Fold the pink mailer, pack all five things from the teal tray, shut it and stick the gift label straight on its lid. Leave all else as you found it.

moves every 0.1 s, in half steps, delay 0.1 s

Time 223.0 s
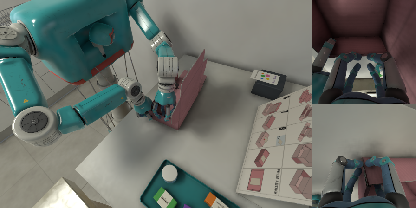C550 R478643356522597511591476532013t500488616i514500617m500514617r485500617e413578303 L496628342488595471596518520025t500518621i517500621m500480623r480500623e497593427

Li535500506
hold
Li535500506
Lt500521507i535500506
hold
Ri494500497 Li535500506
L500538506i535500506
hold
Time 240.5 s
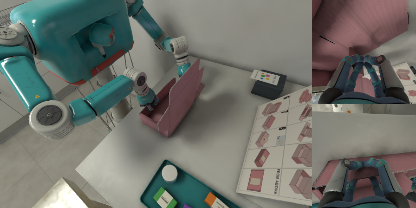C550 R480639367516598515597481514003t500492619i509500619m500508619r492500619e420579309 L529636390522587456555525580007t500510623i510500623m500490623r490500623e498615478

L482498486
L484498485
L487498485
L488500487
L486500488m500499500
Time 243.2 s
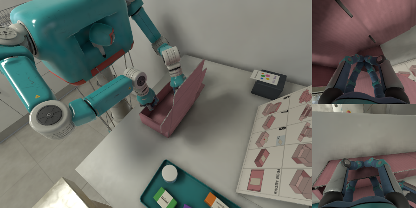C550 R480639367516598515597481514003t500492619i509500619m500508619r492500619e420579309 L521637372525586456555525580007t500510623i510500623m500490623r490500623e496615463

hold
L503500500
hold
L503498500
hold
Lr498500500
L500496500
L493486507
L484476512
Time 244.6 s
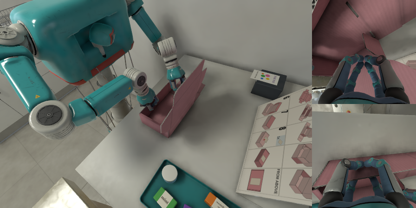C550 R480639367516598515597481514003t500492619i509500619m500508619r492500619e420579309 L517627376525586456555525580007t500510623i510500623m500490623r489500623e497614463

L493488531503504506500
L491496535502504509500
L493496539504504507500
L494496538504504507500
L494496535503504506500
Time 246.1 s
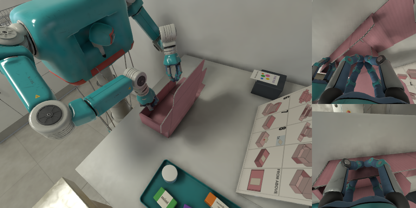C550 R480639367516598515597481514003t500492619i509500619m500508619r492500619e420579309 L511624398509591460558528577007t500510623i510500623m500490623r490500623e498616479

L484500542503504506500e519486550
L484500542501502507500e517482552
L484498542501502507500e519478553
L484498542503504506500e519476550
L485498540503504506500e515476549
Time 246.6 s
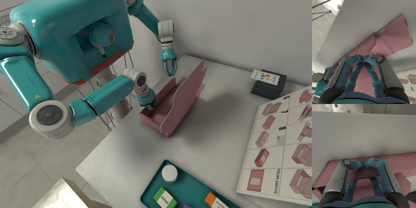C550 R480639367517598515597481514003t500492619i509500619m500508619r492500619e420579309 L506625409504592461558529576007t500510623i510500623m500490623r490500623e502612491

L487500536503504506500e505484541
L492512524
L498526510
L501534501
L501536499
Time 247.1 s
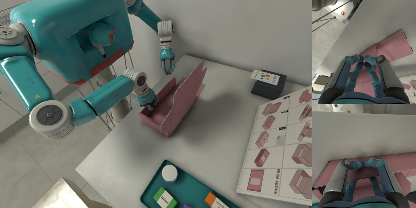C550 R480639367517598515597481514003t500492619i509500619m500508619r492500619e420579309 L504629415500593462559530575007t500510623i510500623m500490623r490500623e502609500

L500534497
L500530497
L506516495
L513502491501500501500
L518496487
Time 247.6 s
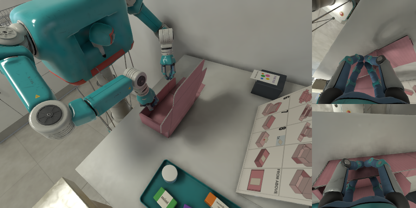C550 R480639367517598514597481514003t500492619i509500619m500508619r492500619e420579309 L505636414500593463559530575007t500510623i510500623m500490623r490500623e500611502

L519496482
L518496484
L516496482
L518498484
L518498484
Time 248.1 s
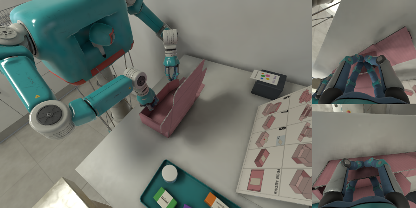C550 R480639367517598514597481514003t500492619i509500619m500508619r492500619e420579309 L509636410500593463559530575007t500510623i510500623m500490623r491500623e502610498

L515496484501500501500r498500501
L512498484
L511498485
L511498485501500499500r497500501
L512496484
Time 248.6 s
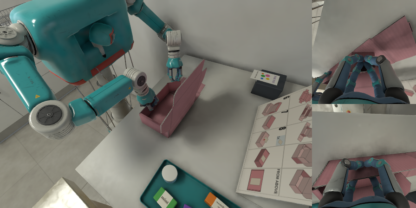C550 R480639367517598514597481514003t500492619i509500619m500508619r492500619e420579309 L513636405499593464559529575007t500510623i510500623m500490623r490500623e505609493

L514496482501500501500r499500500
L509496478501500501500m500499500
L505496473
L504496472503500500500m500498500r501500500
L504496472
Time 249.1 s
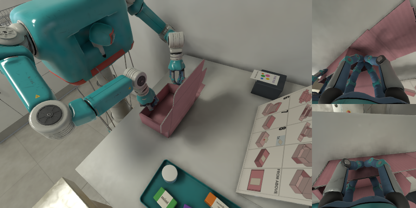C550 R480639367517598515597481514003t500492619i509500619m500508619r492500619e420579309 L515636400499594465559529576005t500510623i510500623m500492623r489500623e507608488

L500498476503500500500m500497501
L494498478503500500500m500497501e497504473
L491500481m500496501
L490500480503500500500
L491500481m500497502
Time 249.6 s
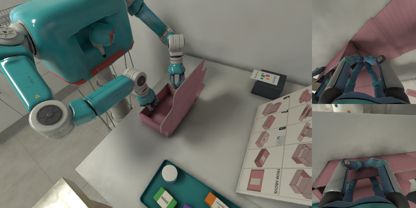C550 R480639367516598514597481514003t500492619i509500619m500508619r492500619e420579309 L513636393499595468559527576007t500510623i510500623m500490622r490500623e507608479

L492500480503500500500
L490498480
L488496481503498500500
L488496481504498502500
L487496480m500501499
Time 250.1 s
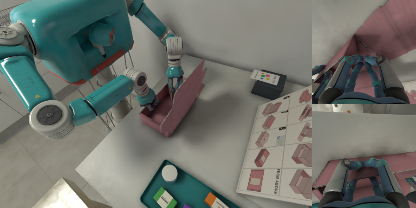C550 R480639367516598514597481514003t500492619i509500619m500508619r492500619e420579309 L511636389499595470558525577009t500510623i509500623m500488624r490500623e507608474

L484498482501500501500
L482500486503500500500
L482500486503498500500i502500501m500501500
L484500485501498501500
L486498491501500501500
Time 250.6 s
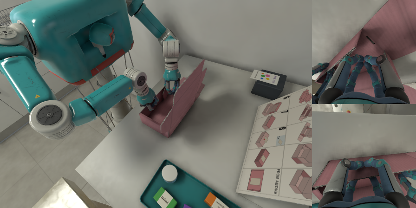C550 R480639367516598515597481514003t500492619i509500619m500508619r492500619e420579309 L507636384498596472558524578008t500510623i509500623m500490623r490500623e506608468

L489498499
Li503500501
hold
Li505500501
hold
Li506500502
hold
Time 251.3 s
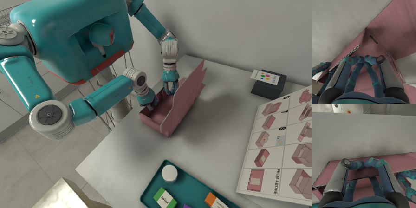C550 R480639367516598515597482515003t500492619i509500619m500508619r492500619e420579309 L505636384497596473558524578007t500510623i508500622m500490624r490500623e506608467

hold
L501488499i507500502
L503478497
L506472495
L507472496t500501501i504500501m500498500r498500500
L510468502496498498500
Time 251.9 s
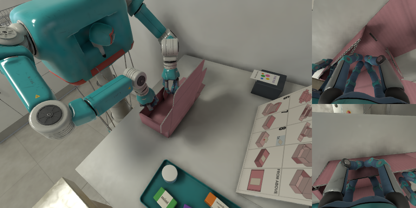C550 R480639367516598514597481515003t500492619i509500619m500508619r492500619e420579309 L506633383497596473558524578007t500510623i513500624m500490624r490500623e507607465

L511466506492496494500t500503500i504500500m500497500r497500500
L511466509489496494500i501500500
L512468510490498495500t500503500i500500499m500497500r496500500
L516470521489502494500t500511500i507500499m500489500r489500500
L520474533489506491500t500504500i501500499m500496500r496500500
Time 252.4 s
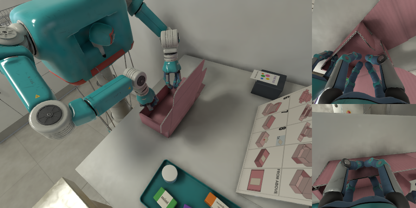C550 R480639367516598514597481515003t500492619i509500619m500508619r492500619e420579309 L509623385502594465557527577014t500514623i516500624m500487623r486500623e510606469

L521476541488510490500t500510500i509500500m500489500r489500500e503502554
L518478538488510490500t500515500i515500500m500484500r484500500
L510486523t500523500i523500500m500476500r477500500
Lr481500500
L503498500500500500500
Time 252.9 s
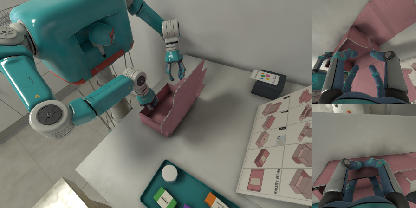C550 R480639367516598514597481515003t500492619i509500619m500508619r492500619e420579309 L513619393507590457564529571050t500532624i531500624m500470624r469500623e510606479

hold
hold
L500498500500502500500
L499500499497506500500r499500500e493508504
L497502500493510498500e485516508
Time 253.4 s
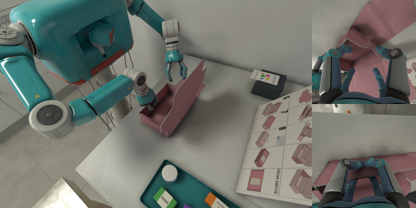C550 R480639367516598514597481515003t500492619i509500619m500508619r492500619e420579309 L513619393506590456565529570072t500543623i543500623m500457623r458500623e510606480

L497504500490514495500e478520515
L499506501488520492500e471524519
L500508503485524489500e465528524
L501510507484526485500e458532528
L505510512481526482500e449532530
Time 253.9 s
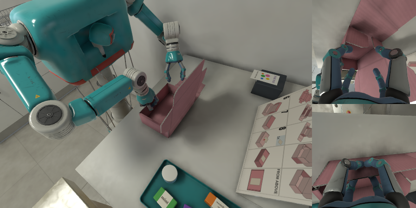C550 R480639367516598514597481515003t500492619i509500619m500508619r492500619e420579309 L512621393504584446578532554072t500543623i543500623m500457623r457500623e501613485

L508510517480526478500e442534534
L510510523480526472500e436532537
L516510529483524467500e432528538
L521512535485520463500e427524539
L522514542486518458500e425522542
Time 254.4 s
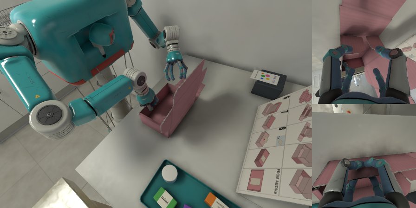C550 R480639367516598514597481515003t500492619i509500619m500508619r492500619e420579309 L515624399509572431594516529072t500543623i543500623m500457623r457500623e484621495

L525514551492514456500e423518540
L527514556496512455500e423512538
L527514559501510453500e423508535
L524512562505508455500e426504532
L523512563508506458500e434500528
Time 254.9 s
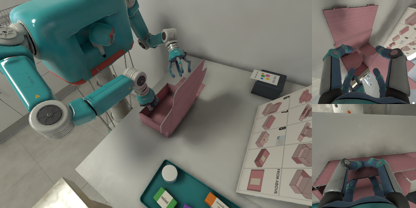C550 R480639367516598514597481515003t500492619i509500619m500508619r492500619e420579309 L521627412525562425597481517072t500543623i543500623m500457623r457500623e467624504

L520510560509504462500e439498526
L515508554511502468500e448496520
L511506547513502472500e455494516
L510504537509500478500e465494513
L507502526508500485500e477496507
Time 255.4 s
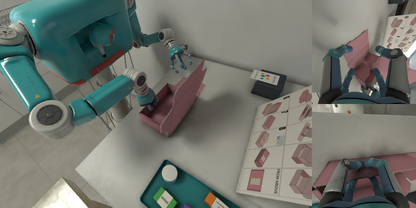C550 R480639367516598514597481515003t500492619i509500619m500508619r492500619e420579309 L526630428542557429585449510072t500543623i543500623m500457623r457500623e452623510

L505500514e487498504
L503500506501500499500e496500501
hold
hold
hold
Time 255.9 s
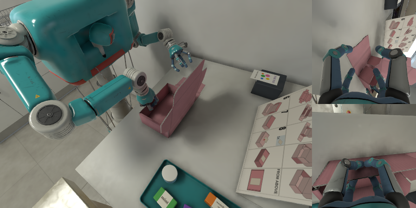C550 R480639367516598514597481515003t500492619i509500619m500508619r492500619e420579309 L527631432546556431582443508072t500543623i543500623m500457623r457500623e449622512

R499508499 L500500500499500499500e501496507
R497504500 L499504499e504492516
R497500500 L500504500497500497500e506492519
R497496500 L500504500497502497500e505492517
R499490499 L500508500497502497500e499492514
R501486499 L500508500496500496500
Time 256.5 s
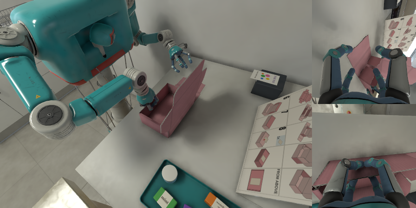C550 R479639367516598514597482514003t500492619i509500620m500508619r492500619e420578309 L527633431547554430580441509072t500543623i543500623m500457623r457500623e450621516

R501486499 L499506501496500496500
R503486497 L499506501497502497500e504492516
R503484497 L499504501497502497500e510490520
R506484497 L499506501497500497500e509490519
R506482497 L499508501497500497500e508490517
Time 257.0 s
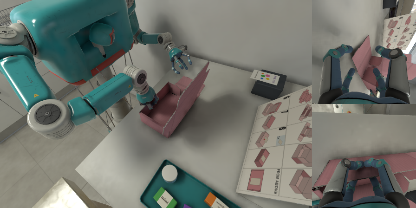C550 R480636367516598514597482514003t500492619i509500620m500508619r492500619e420577308 L527635431548550428579439510072t500543623i543500623m500457623r457500623e450619519

R503482497 L499510501496500496500e505490517
R503484497 L500508500496500496500e506490516
R504484496 L500506500497502497500e509492513
R504486496 L500504500e507494510
R503488497 L499504501499500499500
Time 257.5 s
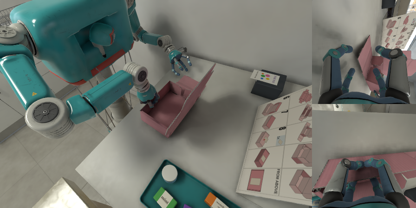C550 R482633366515598514597482514002t500492619i509500620m500508619r493500619e421575308 L528638431549547427577437511072t500543623i543500623m500457623r457500623e452616523

R501490499
L499498501499500499500
hold
L500498500
R500494500
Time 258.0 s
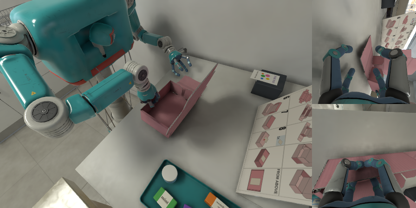C550 R482631365515598514597483514002t500492619i509500620m500508619r493500619e421574308 L528639431550545426576436512072t500543623i543500623m500457623r457500623e452616524

R500490500
R503486500
R503486500 L501496499
R503488500 L504496496
R501488499 L508496490
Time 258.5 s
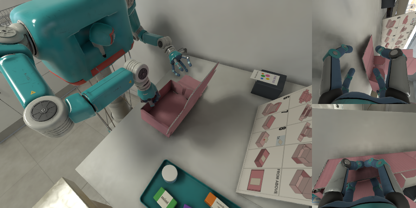C550 R483630365515598514597483514002t500492619i509500620m500508619r493500619e422573308 L528639431550545426576436512072t500543623i543500623m500457623r457500623e452616524

R501486499 L509498486500502500500
R499490499 L510500488
L510500488
L510500488
R499496501 L510498488
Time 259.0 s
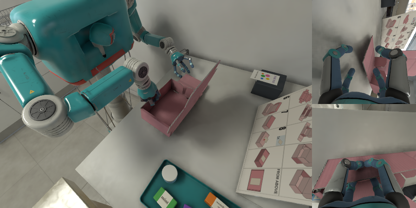C550 R483628365515598514597483514002t500492619i509500620m500508619r493500619e422572307 L530639428549545426576436511072t500543623i543500623m500457623r457500623e456618521

L510498488500502500500
L510498488
L512496486
Ri476500481m500477481r522500483 L512498486e511508482
L511498485500502500500e512508484
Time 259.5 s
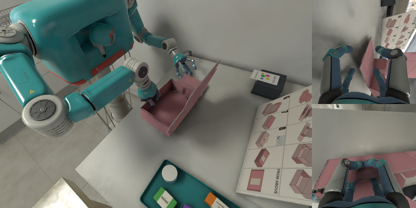C550 R483628365515598514597483514002t500492619i509500620m500508619r493500619e422572307 L534640424548545425576436510072t500543623i543500623m500457623r457500623e460619518

L511498485
L512498486
L509498489
L505498493
hold
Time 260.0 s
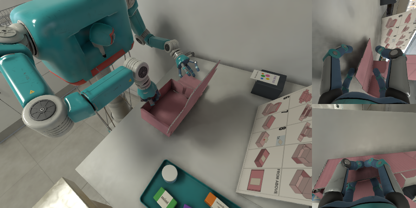C550 R483628365515598514597483514002t500492619i509500620m500508619r493500619e422572307 L537640420548546425576436510072t500543623i543500623m500457623r457500623e463620515

hold
hold
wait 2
L497496503
hold
hold
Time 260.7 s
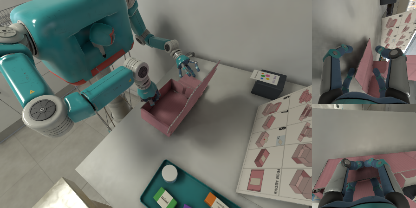C550 R483628365515598514597483514002t500492619i509500620m500508619r493500619e422572307 L537640420548546425576436510072t500543623i543500623m500457623r457500623e464621514

hold
R497508503
R493518504
R491522505
R493520504
R494520505
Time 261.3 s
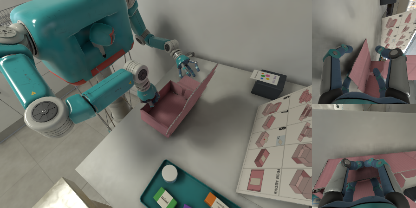C550 R482632365515598514597483514002t500492619i509500620m500508619r493500619e421574308 L537640420548546425576436510072t500543623i543500623m500457623r457500623e464620514

R493520507
R491522505
R493520504
R497512503
hold
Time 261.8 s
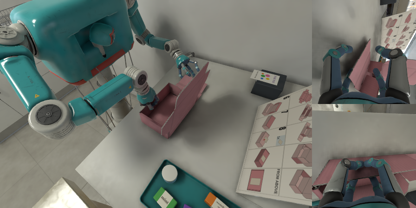C550 R480638367516598514597482514003t500492619i509500620m500508619r493500619e420578309 L537640420548546425576436510073t500543623i543500623m500457623r457500623e464620514

hold
hold
R499500501
R499506501 Lm500501499
R499508501
R499508499m500477483
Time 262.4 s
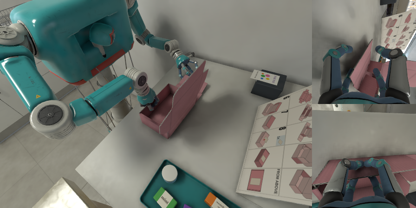C550 R480639367516598514597482514003t500492619i509500620m500508619r493500619e420579309 L537640420548545425576436510072t500543623i543500623m500457623r457500623e464620514

R500510500
R500512500
hold
hold
Lm500499501
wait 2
L499486499498502504500
L496476496497502508500m500501500
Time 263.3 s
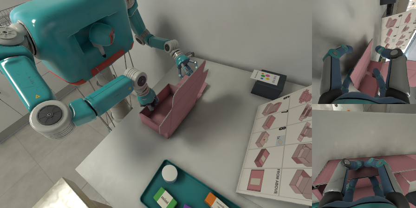C550 R480639367517598514597481514003t500492619i509500620m500508619r493500619e420579309 L537640420548545425576436510073t500543623i543500623m500456623r457500623e464620514

L496474496495502510500
L496474496494502511500
L497472494494502511500
L497474494494502511500e509500498
L498474491495502513500
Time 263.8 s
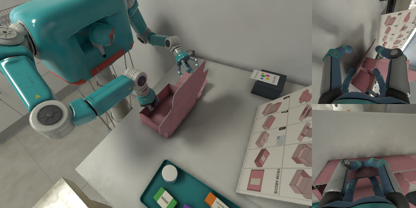C550 R480639367517598514597481514003t500492619i509500620m500508619r493500619e420579309 L535633419541546421582444511073t500543623i543500623m500456623r457500623e467619515

L495474488497502514500m500501500
L494474487497502514500
L494474487497504514500
L495474486497504514500
L495476486498502515500
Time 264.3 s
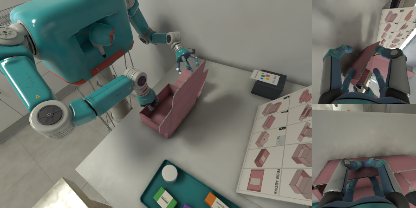C550 R480639367517598514597481514003t500492619i509500620m500508619r493500619e420579309 L533627416533548419589455510073t500543623i543500623m500456623r457500623e472619513

L492478483499500517500m500502499
L490480480502498517500
L488480475504498516500e517508468
L490480477505498517500e520508466
L488480478505498517500e523504468
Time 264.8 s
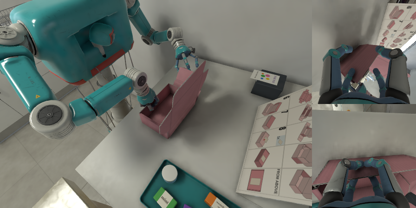C550 R480639367517598514597481514003t500492619i509500620m500508619r493500619e420579309 L531622411527552419594468510072t500543623i543500623m500458623r457500623e476620509

L488482478505498517500e521502470
L487486480505498514500m500500501
L487490480505498512500m500499501
L487492480504498510500
L485494478504496510500
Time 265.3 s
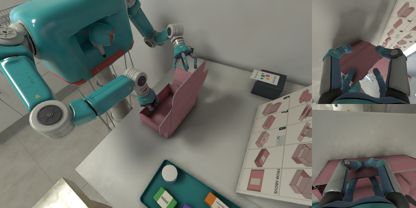C550 R480639367517598514597481514003t500492619i509500620m500508619r493500619e420579309 L527619405520560423598481511072t500543623i543500623m500458623r457500623e482621500

L487494480504496510500m500499500
L487492480504498510500m500499500
L487492480505498509500
L488494478507496510500
L487496477505498512500m500498500e506504465
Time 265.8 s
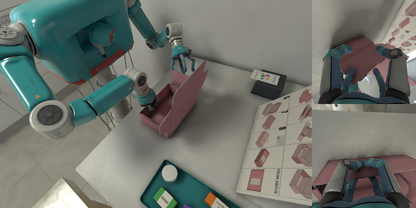C550 R480639367517598514597481514003t500492619i509500620m500508619r493500619e420579309 L523618400517565426599489513072t500543623i543500623m500458623r457500623e485621492

L484500477505500512500
L483502475508500512500
L483502475508500512500
L484504477507500510500
L487508477507500507500m500497500
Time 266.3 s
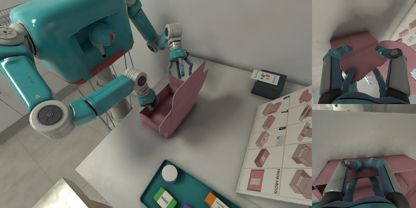C550 R480639367516598514597482514003t500492619i509500620m500508619r493500619e420579309 L518618394511570430599499513071t500543623i543500623m500458623r457500623e487622485

L487512477508500506500
L488512478507500505500m500496500
L492508485504500504500
Lm500495501
Lm500494501
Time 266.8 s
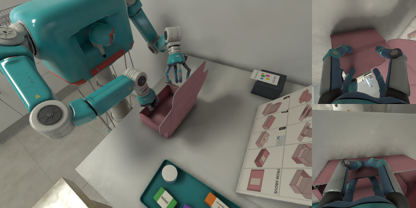C550 R480639367517598514597481514003t500492619i509500620m500508619r493500619e420579309 L515621389506575434599503513070t500543623i543500623m500460622r457500623e488621480

Lm500493501
hold
L499500499m500492501
L497508497503500500500
L495518494507502502500m500492501
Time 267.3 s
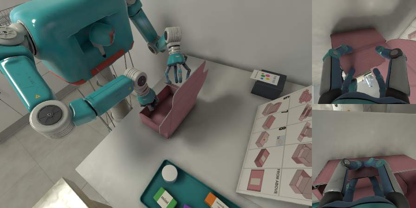C550 R480639367516598514597482514003t500492619i509500620m500508619r493500619e420579309 L515621389506575434599504513071t500543623i543500623m500459623r457500623e488621480

L493522493510502502500e498502489
L495522494510502499500e496502487
L497520494510502499500
L499518496510500502500m500496500
L499516496510500502500
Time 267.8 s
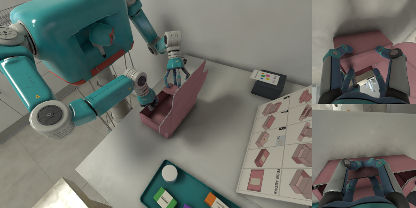C550 R480639367517598514597481514003t500492619i509500620m500508619r493500619e420579309 L514627387504580441599504512075t500543623i543500623m500455624r457500623e488621477

L499516496510500499500m500498500
L500516494510500496500
L499516493510500496500m500500499
L499516493509500498500m500501500
L499516496509498498500m500502500
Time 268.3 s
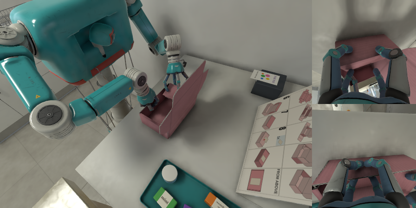C550 R480639367517598514597481514003t500492619i509500620m500508619r493500619e420579309 L513632386505585448599502512077t500543623i543500623m500453623r457500623e489620474

L500510497m500502500
Lm500503500
hold
Lm500504501
L503500500500500497500t500499500
